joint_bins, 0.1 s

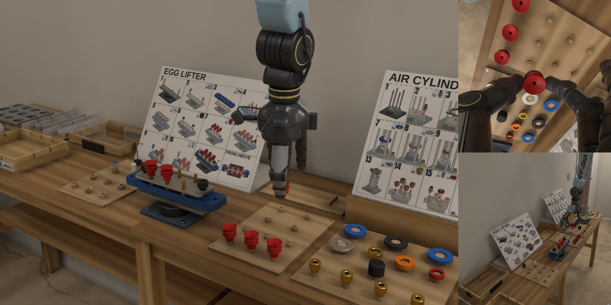R joints 34 69 6 101 -23 9 -28, 604 -288 935, 5 1 -100, 94 33 5, 25, tips 0 -25 176, 30 95 176, 0 23 178, -30 99 175. Torso joints 874. Base. Camera -279 -722 1381, 79 50 -36, 53 -85 -1

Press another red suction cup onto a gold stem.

124 123 127 135 129 124 130 17 128 128 128 128 128 128 128 128 128 128 128 128 128 128 128 128
